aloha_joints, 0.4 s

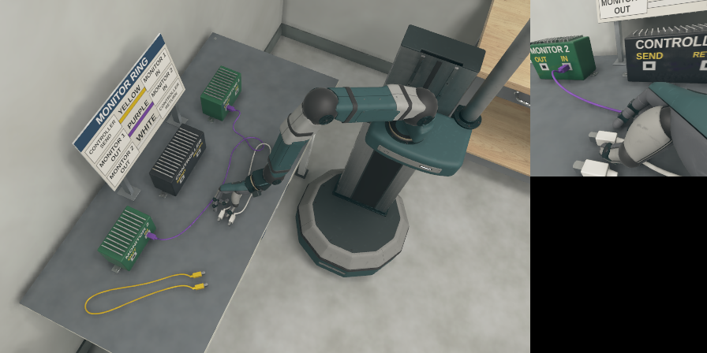R joints 50 66 102 -45 61, 490 -463 13, 73 -6 -68, -8 -100 0, 15, tips 16 26 124, 16 68 126, 7 43 74. Torso joints 713. Base. Camera 996 -119 1454, -43 -16 -89, -42 91 3
[0.880, 1.145, 1.780, -0.781, 1.059, 0.16, 0.016, 0.026, 0.124, 0.016, 0.068, 0.126, 0.007, 0.043, 0.074, 0.713, 0.000, 0.000, 0.000]

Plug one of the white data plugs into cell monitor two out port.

[0.880, 1.146, 1.779, -0.780, 1.059, 0.03, 0.015, 0.033, 0.125, 0.016, 0.058, 0.126, 0.007, 0.044, 0.073, 0.713, 0.000, 0.000, 0.000]
